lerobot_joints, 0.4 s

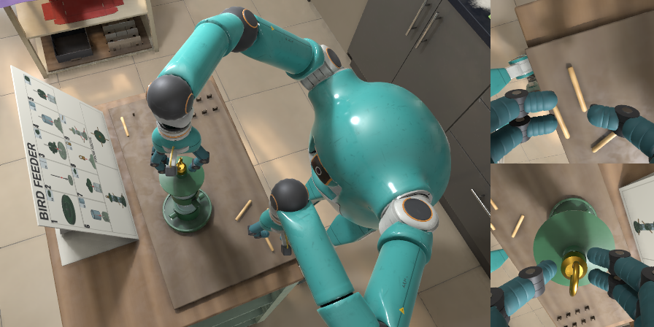R joints 156 40 -96 57 129 -106 72, 530 -36 266, 0 1 -100, 93 -37 0, 28, tips 0 -23 146, 12 22 146, -12 23 147. L joints 125 69 -67 129 -65 94 72, 360 126 85, 0 0 -100, 95 -30 0, 24, tips 0 21 130, 12 -20 130, -12 -20 131. Torso joints 380. Base. Camera 597 357 1019, -23 -41 -88, -93 37 7
{"right_j1.pos": 155.7, "right_j2.pos": 39.6, "right_j3.pos": -96.3, "right_j4.pos": 56.5, "right_j5.pos": 128.6, "right_j6.pos": -105.5, "right_j7.pos": 72.0, "right_grip.pos": 23, "right_thumb_x.pos": 0.0, "right_thumb_y.pos": -23.3, "right_thumb_z.pos": 145.5, "right_index_x.pos": 11.5, "right_index_y.pos": 21.9, "right_index_z.pos": 146.0, "right_middle_x.pos": -11.5, "right_middle_y.pos": 22.6, "right_middle_z.pos": 146.6, "left_j1.pos": 124.8, "left_j2.pos": 69.3, "left_j3.pos": -66.5, "left_j4.pos": 128.7, "left_j5.pos": -65.1, "left_j6.pos": 94.4, "left_j7.pos": 72.2, "left_grip.pos": 19, "left_thumb_x.pos": 0.0, "left_thumb_y.pos": 21.3, "left_thumb_z.pos": 129.7, "left_index_x.pos": 11.5, "left_index_y.pos": -20.2, "left_index_z.pos": 130.1, "left_middle_x.pos": -11.5, "left_middle_y.pos": -20.0, "left_middle_z.pos": 130.7, "t1.pos": 380.0, "forward.pos": 0.0, "left.pos": 0.0, "turn_left.pos": 0.0}

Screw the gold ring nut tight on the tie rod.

{"right_j1.pos": 151.7, "right_j2.pos": 39.9, "right_j3.pos": -87.4, "right_j4.pos": 56.5, "right_j5.pos": 122.3, "right_j6.pos": -109.1, "right_j7.pos": 19.4, "right_grip.pos": 22, "right_thumb_x.pos": 0.0, "right_thumb_y.pos": -22.6, "right_thumb_z.pos": 145.4, "right_index_x.pos": 11.5, "right_index_y.pos": 22.9, "right_index_z.pos": 147.0, "right_middle_x.pos": -11.5, "right_middle_y.pos": 22.8, "right_middle_z.pos": 146.5, "left_j1.pos": 124.8, "left_j2.pos": 69.3, "left_j3.pos": -66.5, "left_j4.pos": 128.7, "left_j5.pos": -65.1, "left_j6.pos": 94.4, "left_j7.pos": 72.2, "left_grip.pos": 19, "left_thumb_x.pos": 0.0, "left_thumb_y.pos": 21.3, "left_thumb_z.pos": 129.8, "left_index_x.pos": 11.5, "left_index_y.pos": -20.5, "left_index_z.pos": 130.2, "left_middle_x.pos": -11.5, "left_middle_y.pos": -20.3, "left_middle_z.pos": 130.5, "t1.pos": 380.0, "forward.pos": 0.0, "left.pos": 0.0, "turn_left.pos": 0.0}
